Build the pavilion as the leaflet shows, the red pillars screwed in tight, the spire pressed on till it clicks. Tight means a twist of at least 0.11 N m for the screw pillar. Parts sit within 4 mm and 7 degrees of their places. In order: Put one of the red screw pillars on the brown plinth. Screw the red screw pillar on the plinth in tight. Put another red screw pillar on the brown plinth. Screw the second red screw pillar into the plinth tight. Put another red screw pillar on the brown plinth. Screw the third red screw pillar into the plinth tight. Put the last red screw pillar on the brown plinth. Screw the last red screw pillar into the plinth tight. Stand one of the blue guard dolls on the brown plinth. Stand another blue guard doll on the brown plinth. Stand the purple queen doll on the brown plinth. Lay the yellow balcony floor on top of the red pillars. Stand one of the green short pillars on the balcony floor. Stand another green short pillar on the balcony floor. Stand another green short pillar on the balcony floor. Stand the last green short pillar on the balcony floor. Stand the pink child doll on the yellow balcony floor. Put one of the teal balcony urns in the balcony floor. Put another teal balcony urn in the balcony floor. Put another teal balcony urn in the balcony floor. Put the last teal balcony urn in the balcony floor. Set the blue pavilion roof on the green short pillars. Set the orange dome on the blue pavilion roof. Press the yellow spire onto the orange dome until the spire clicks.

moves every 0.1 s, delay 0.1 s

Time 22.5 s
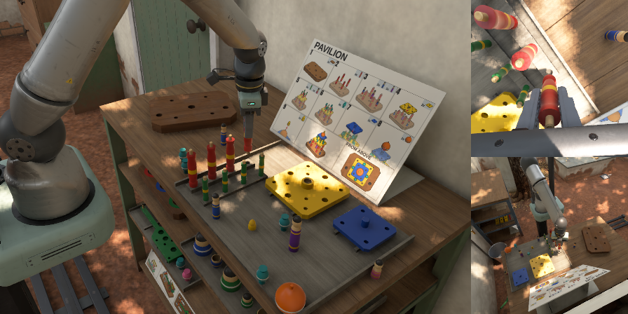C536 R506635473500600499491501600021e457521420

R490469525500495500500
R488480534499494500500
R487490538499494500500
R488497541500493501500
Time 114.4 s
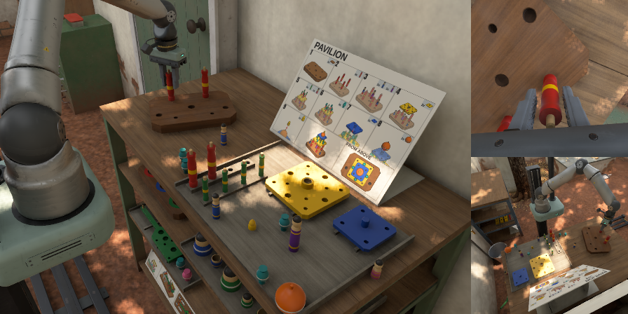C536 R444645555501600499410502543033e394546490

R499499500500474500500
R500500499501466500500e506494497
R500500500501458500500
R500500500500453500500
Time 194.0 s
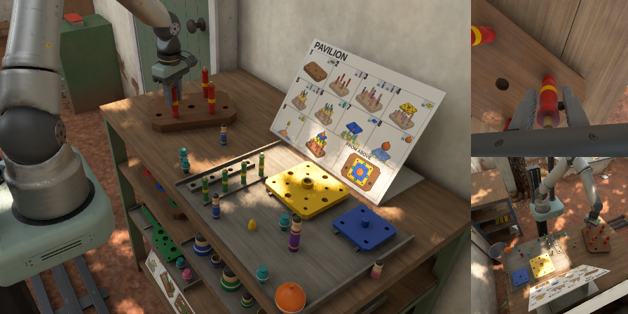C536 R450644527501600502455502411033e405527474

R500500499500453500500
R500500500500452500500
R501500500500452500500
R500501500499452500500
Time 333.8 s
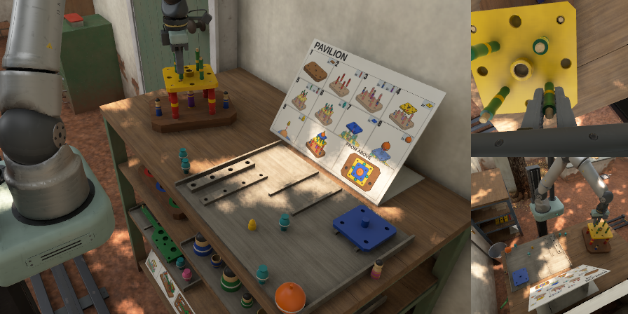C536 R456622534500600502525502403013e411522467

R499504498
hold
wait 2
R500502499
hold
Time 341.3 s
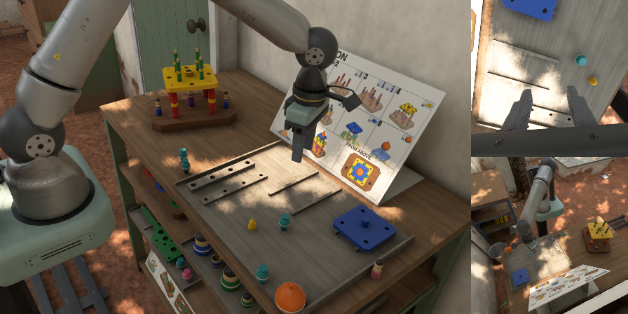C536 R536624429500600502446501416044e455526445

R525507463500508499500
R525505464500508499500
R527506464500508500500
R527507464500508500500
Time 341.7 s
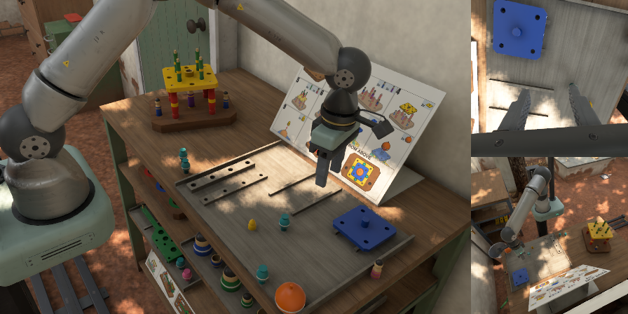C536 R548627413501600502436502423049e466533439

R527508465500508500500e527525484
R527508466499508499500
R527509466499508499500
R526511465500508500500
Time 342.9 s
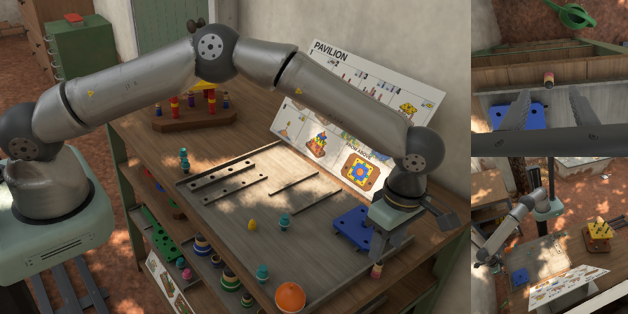C536 R570647384501600501419502442049e491563419

R500500500
hold
R500500500500500500503
R500503501
R501506501500500500495
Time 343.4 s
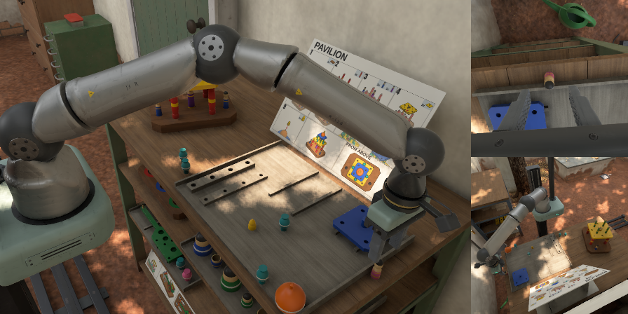C536 R571647384501600501418502442053e491563419

R501510500
R500512499500500500495
R499517499
R499520500500500500495
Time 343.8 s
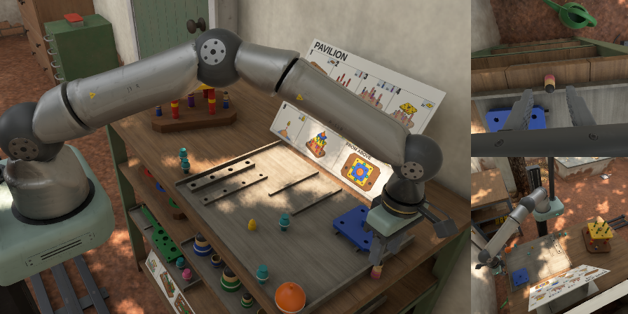C536 R571651384501600501418502442042e492565419

R499518500
R499514500
R500511500e502507503
R500508501
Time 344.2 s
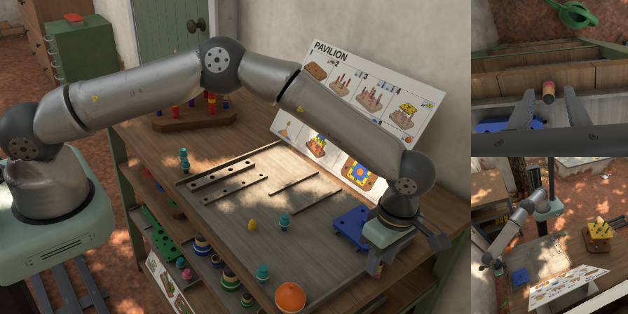C536 R570658384501600501418502442037e493568419

R500504501
R500502500500500500503
hold
R500500500500500500496
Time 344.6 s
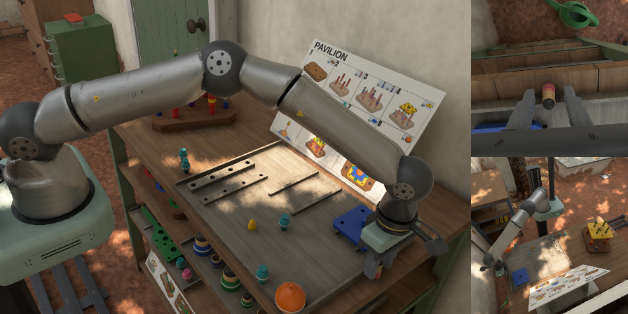C536 R570661384501600501418502442040e494570419

hold
hold
hold
R500501500500500500496
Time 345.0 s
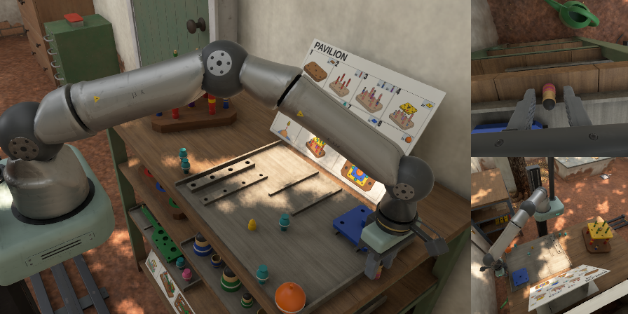C536 R570661384501600501418502442036e494570419

R500503500
R501502500500500500496
hold
R500500500500500500496
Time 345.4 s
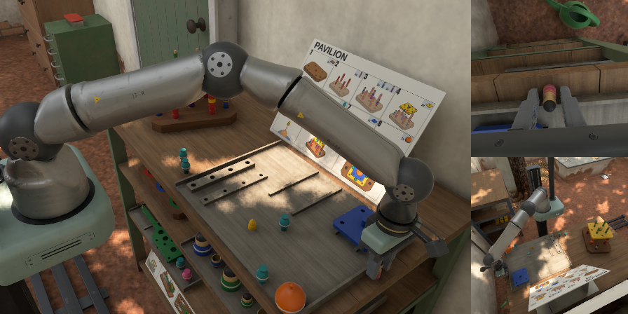C536 R571661384501600501418502442028e494570419

hold
R500500500500500500496
hold
R500500500500500500496
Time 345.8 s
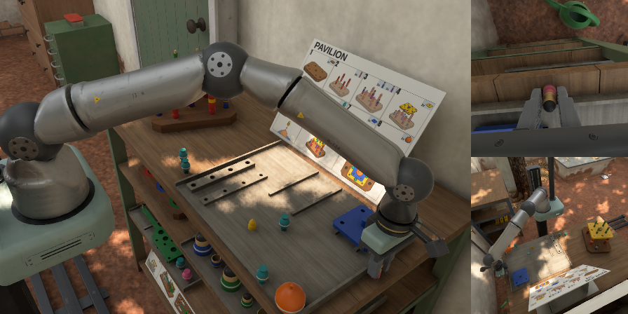C536 R571661384501600501418502442020e494570419

hold
R500500500500500500496
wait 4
R500494500
R500487500
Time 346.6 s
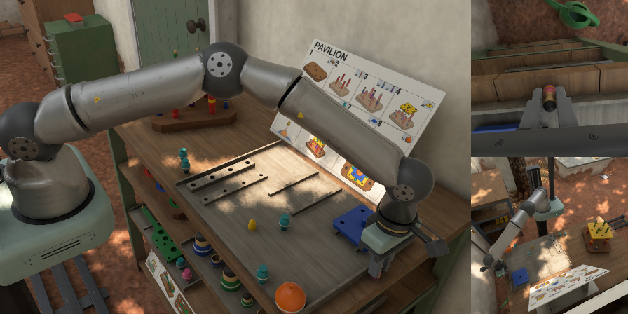C536 R571661384501600501418502442016e494570419

R499479500
R499473499
R500464500
R500459503500499500500
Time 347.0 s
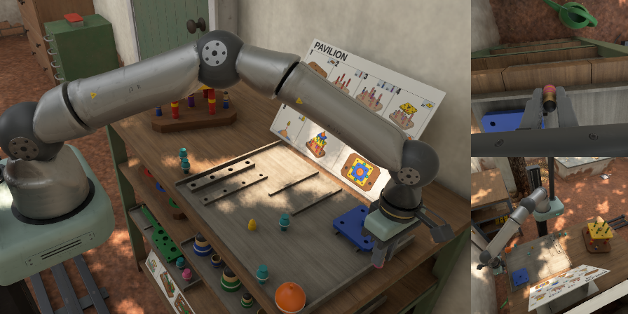C536 R570651384501600501418502442016e492566419

R493464513500497500500
R484473523500494500500
R479481531500492500500
R477486534500491501500e480475527
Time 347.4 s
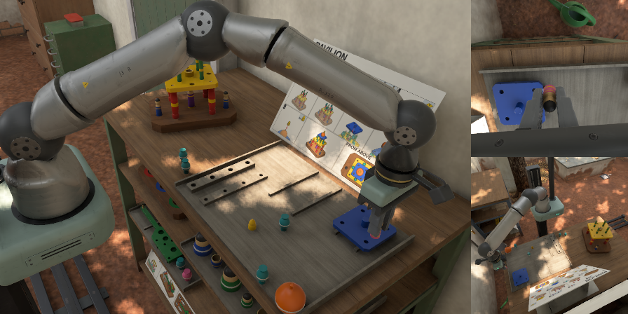C536 R566636391502600501422502437016e487555424

R477489535500491501500
R477490536500491501500
R477490534500491500500
R478491534500491500500
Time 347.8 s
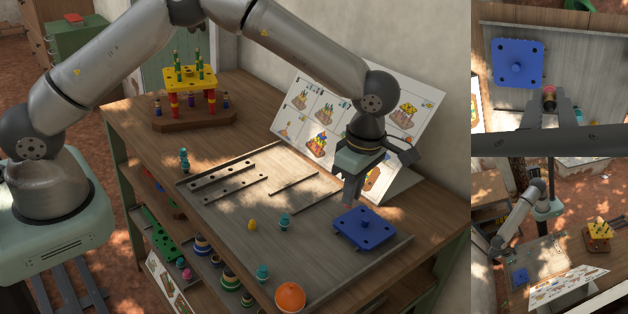C536 R555632406501600501432502427016e477543434

R478489534500492501500
R479488536500491501500
R478489536500491500500
R476489537500491500500
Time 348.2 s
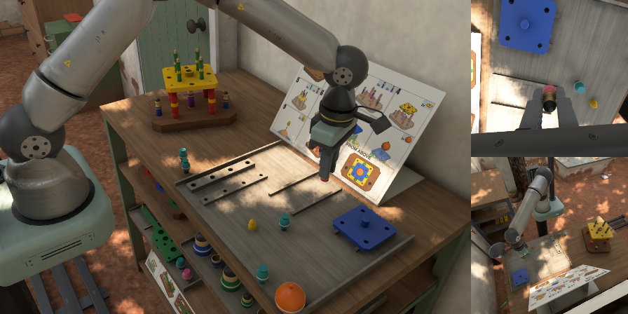C536 R545627421501600501442502418016e466534441

R476489536500491500500e474485514
R477489536500491501500
R477490536500491501500
R477491535500491500500
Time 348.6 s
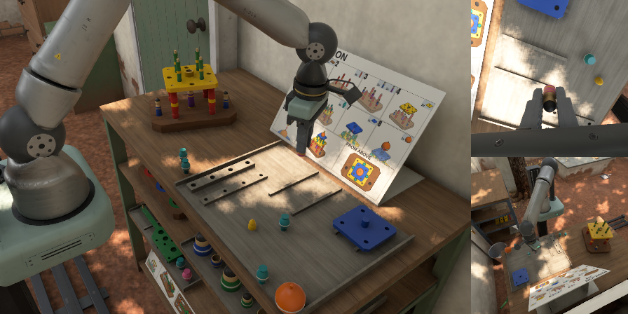C536 R534622437501600501454502411016e454527446

R477490535500491500500
R477489535500492501500
R476488534500492501500
R475488534500491500500
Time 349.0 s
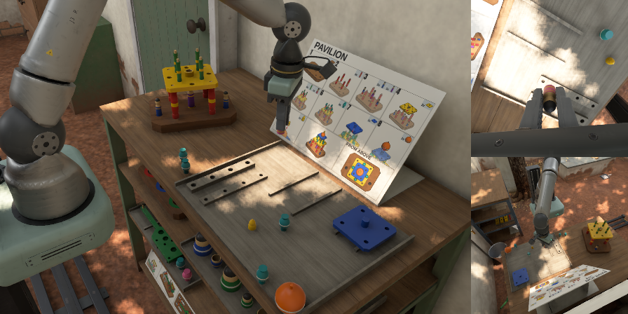C536 R524617452501600501466502406016e443521448

R476487535500491500500
R478488536500491500500
R479489536500491500500
R478490536500491501500
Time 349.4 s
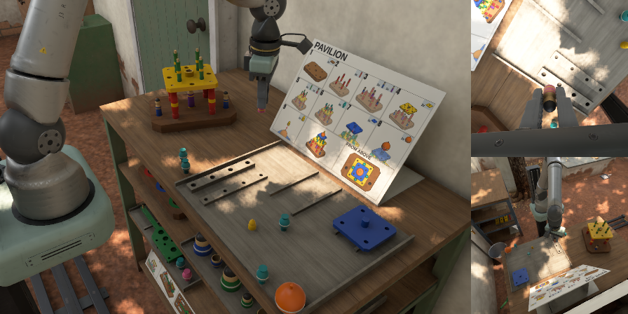C536 R513612468501600501480502402016e434517448

R477490536500491501500
R477490536501491500500e484497504
R477489535501491500500
R477490535500491500500
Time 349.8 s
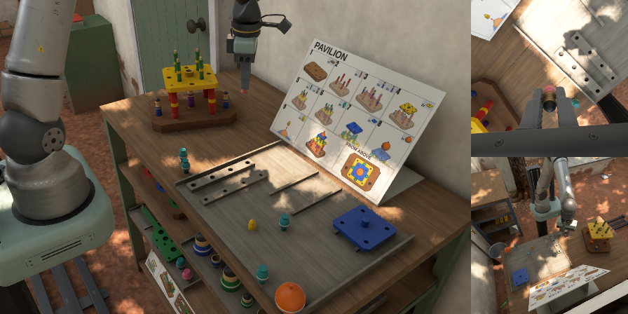C536 R503607483500600502493502400016e427515449

R477490536500491500500
R476489537500491500500
R476492537500493500500
R476495536500494500500
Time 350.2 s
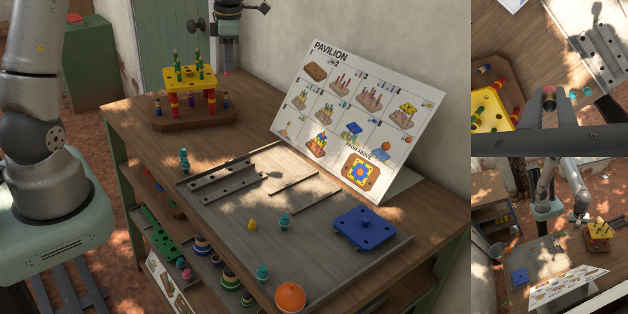C536 R492603499500600502507502400016e422515450

R476498536500495501500
R477499536500495501500
R478500537500496500500
R478499537501496500500
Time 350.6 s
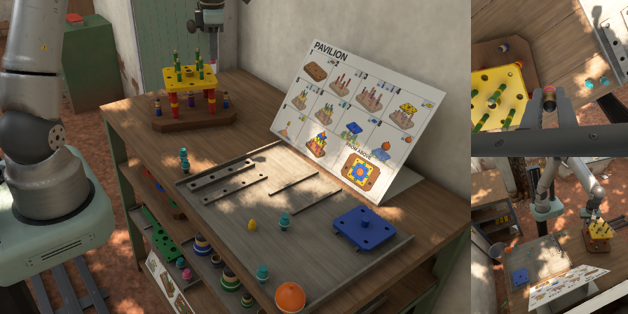C536 R481602515499600501514501401016e419516455

R478500537501496500500
R478500538500497500500
R476501538500497500500
R475503538500496500500e491512521
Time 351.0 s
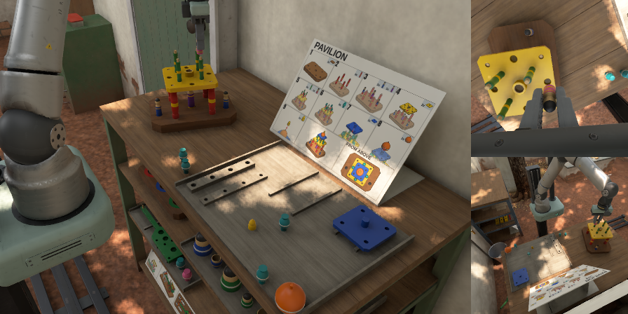C536 R471602531500600501519501402016e417520462

R476509534500496500500
R480517529501497500500
R489524517501498500500
R497527506
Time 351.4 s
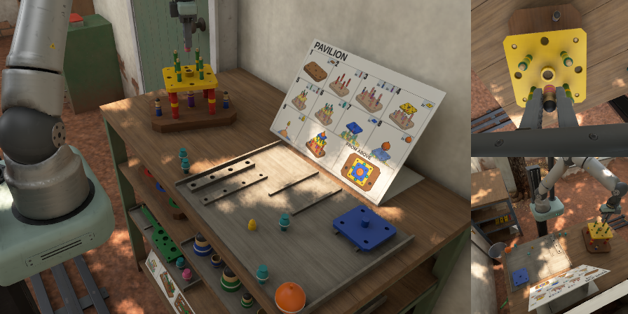C536 R461607545500600502525502403016e413525471

R500522500
R500515498
R500507499
hold
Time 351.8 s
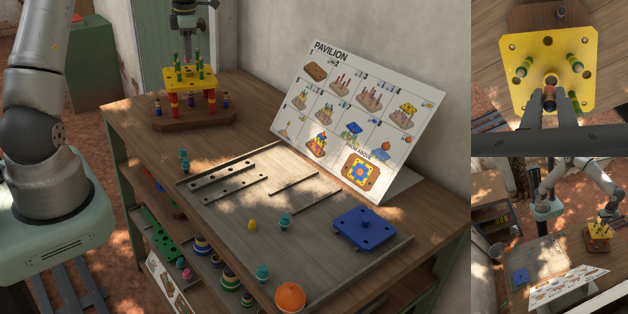C536 R461616545500600502525502403016e414527473

hold
hold
R501502499
R501504499
R501506499
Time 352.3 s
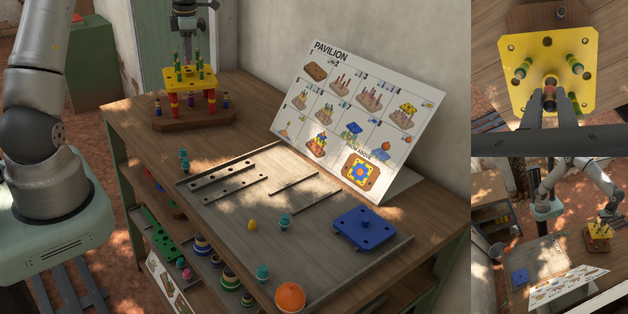C536 R461617545500600502525502403016e414528474

R501507499
R501508498
R501508499
R501506499
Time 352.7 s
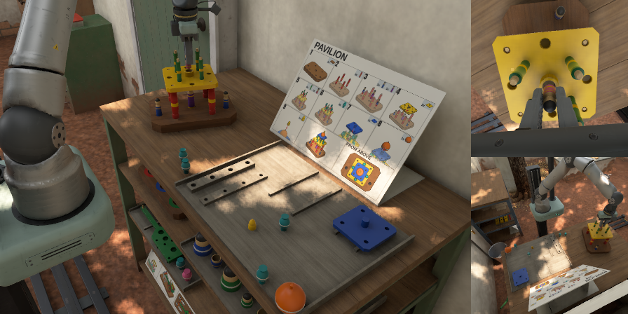C536 R462620544500600502525502403016e414528474

R500505499
hold
hold
hold
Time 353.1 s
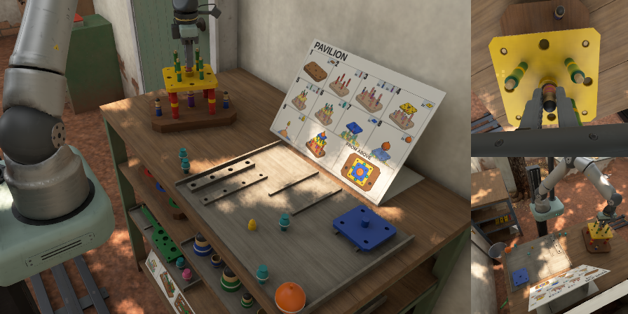C536 R462621544500600502525502403016e414529475

hold
hold
R501500500
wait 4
R500500501
hold
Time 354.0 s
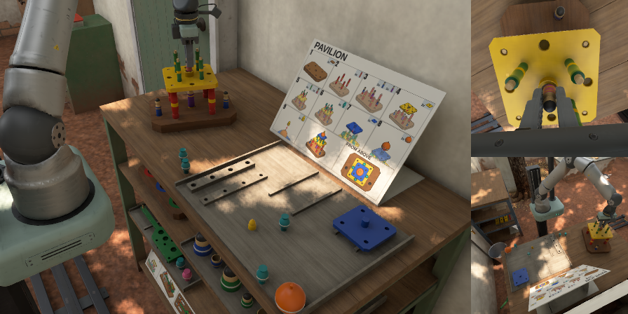C536 R462621544500600502525502403016e415529475

hold
hold
R500501500
hold
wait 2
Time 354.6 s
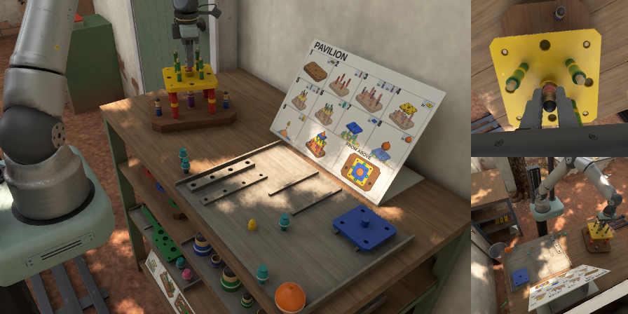C536 R462622544500600502525502403016e415529475

R500501501
hold
hold
R500500499
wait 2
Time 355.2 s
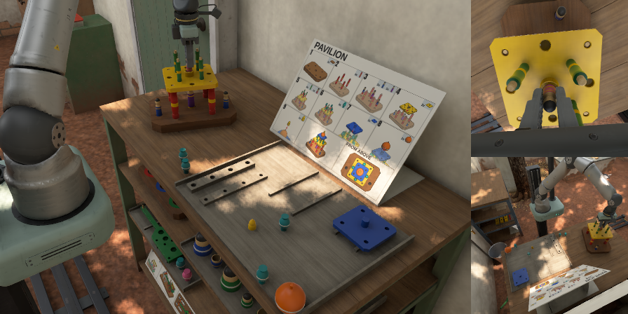C536 R462622544500600502525502403016e415529475

hold
R499500500
hold
R499501501
hold
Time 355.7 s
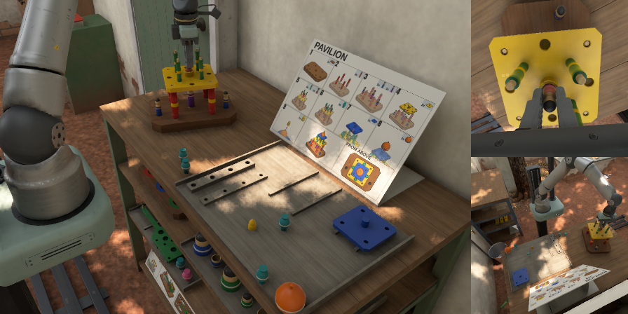C536 R462622544500600502525502403016e415529475

R499502500
R500502500
R500502501
hold
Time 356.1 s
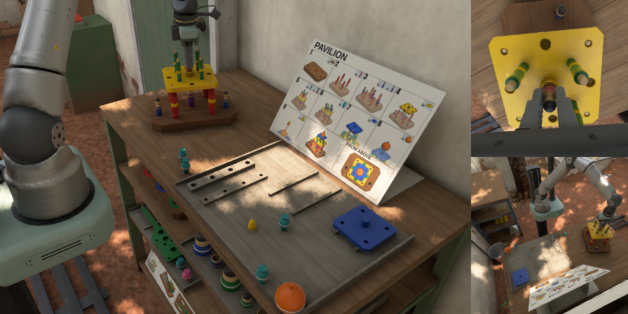C536 R461623544500600502525502403016e415529475

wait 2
R500501500
R500502500
hold
R500502501
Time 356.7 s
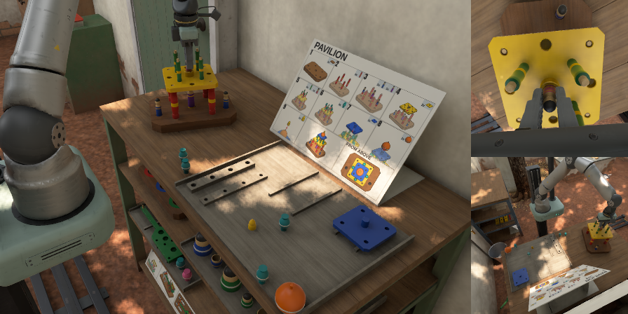C536 R461623544500600502525502403016e415529476

R499503500
R499503500
R499503500
R499503501
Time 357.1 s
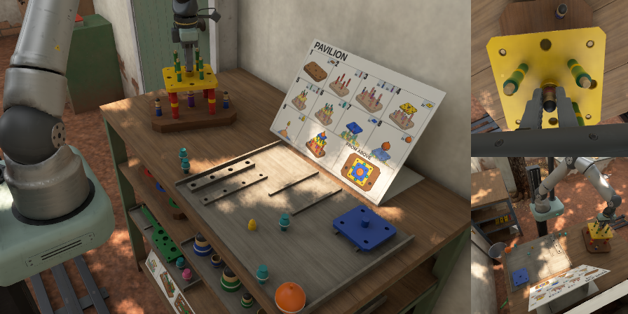C536 R461624544500600502525502403016e415530476

hold
R499503501
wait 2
R499503500500500500515
R499502500500500500512
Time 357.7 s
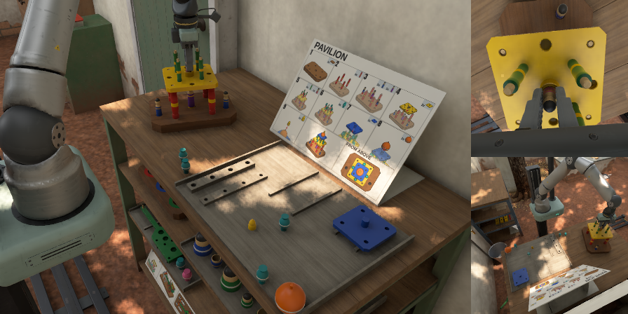C536 R461625544500600502525502403017e415530476

hold
hold
hold
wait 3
R500493499
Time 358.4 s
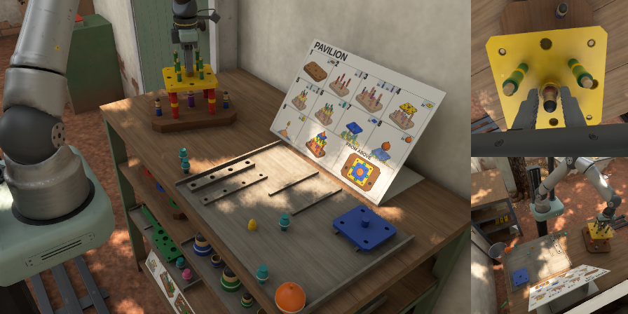C536 R461625544500600502525502403028e414530476

R501485499
R501478499
R501473498
R501466494500502500500
